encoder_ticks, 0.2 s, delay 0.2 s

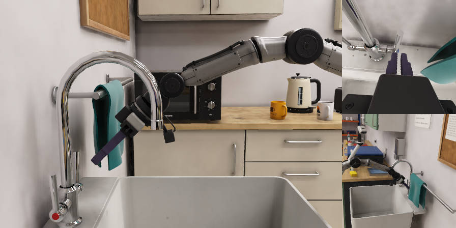R joints -46 40 21 51 2 22 -1, 512 544 429, 48 53 -69, 72 -69 -2, 7. Camera -137 934 656, 71 -68 -17, -69 -72 -1
1519,2504,2285,2628,2076,2299,2035,7

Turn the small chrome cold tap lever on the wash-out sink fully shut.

1557,2275,2394,2835,2191,2220,1895,66
